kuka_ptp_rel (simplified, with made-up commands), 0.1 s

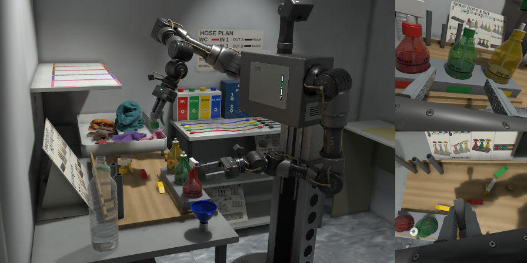R joints 122 37 -116 131 -70 -15 1, 521 -251 300, 50 -1 -87, -1 -100 0, 14. L joints -8 7 -60 114 38 -17 -11, 409 -36 99, 90 -41 -14, -42 -91 0, 88. Torso joints 804. Base. Camera 1287 1106 695, -56 -77 -29, -81 58 2

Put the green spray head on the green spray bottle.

R: PTP_REL {A1 0.07, A2 -0.96, A3 0.09, A4 -0.09, A5 1.84, A6 -0.12, A7 -2.35}
R: GRIP(0.1)
